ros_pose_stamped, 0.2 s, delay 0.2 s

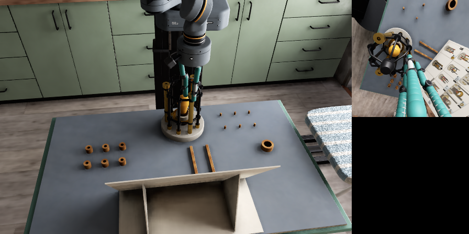R 494 21 223, 0 0 -100, 21 98 0, 24. Base. Camera 1279 -61 863, -72 3 -69, 3 100 1
pose: {position: {x: 0.4944, y: 0.0206, z: 0.2234}, orientation: {x: 0.107, y: 0.994, z: 0.002, w: 0.001}}
gripper: {position: 0.0239}
base: {forward: 0.0000, left: 0.0000, turn_left: 0.000}

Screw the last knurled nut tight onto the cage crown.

pose: {position: {x: 0.4946, y: 0.0215, z: 0.2224}, orientation: {x: 0.412, y: 0.911, z: 0.001, w: 0.002}}
gripper: {position: 0.0180}
